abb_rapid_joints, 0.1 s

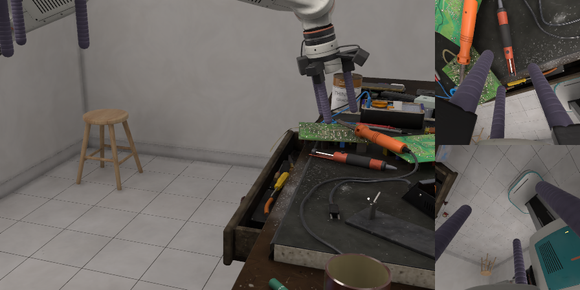R joints 141 28 75 107 101 107 -141, 435 -20 1242, 0 0 -100, 0 -100 0, 116. L joints 117 2 -30 46 50 -72 -18, 838 426 1051, 25 5 -97, -21 -97 -11, 66. Torso joints 755. Camera 928 -655 1347, -30 90 -33, 95 32 0
T_ROB_R: MoveAbsJ [141.4,27.9,74.8,107.5,101.4,107.2,-141.4], vmax, fine, tool0;
T_ROB_R: g_MoveTo 116.0;
T_ROB_L: MoveAbsJ [117.2,2.2,-30.1,45.9,49.7,-72.0,-18.0], vmax, fine, tool0;
T_ROB_L: g_MoveTo 66.0;
Set_torso [754.6];

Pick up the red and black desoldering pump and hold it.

T_ROB_R: MoveAbsJ [141.4,27.9,74.9,107.5,101.4,107.3,-141.4], vmax, fine, tool0;
T_ROB_L: MoveAbsJ [110.9,4.5,-29.3,36.3,49.6,-73.5,-14.9], vmax, fine, tool0;
